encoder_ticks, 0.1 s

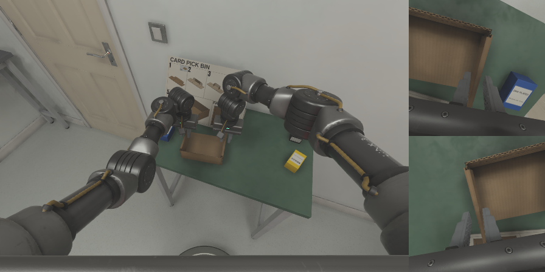R joints 71 3 -87 48 -77 -15 144, 598 -93 958, 1 1 -100, 20 98 1, 21. L joints 43 -10 -9 50 -30 -94 32, 632 84 949, 1 1 -100, 20 98 1, 22. Torso joints 932. Base. Head 0 53. Camera 124 -1 1619, 60 0 -80, 0 -100 0
2855,2085,1059,2591,1167,1875,3686,21,2537,1934,1947,2618,1706,979,2410,22,932,0,0,2048,2047,2655

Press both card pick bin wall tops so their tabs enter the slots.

2863,2083,1064,2589,1155,1880,3687,21,2542,1929,1960,2628,1702,956,2408,23,932,0,0,2048,2047,2655
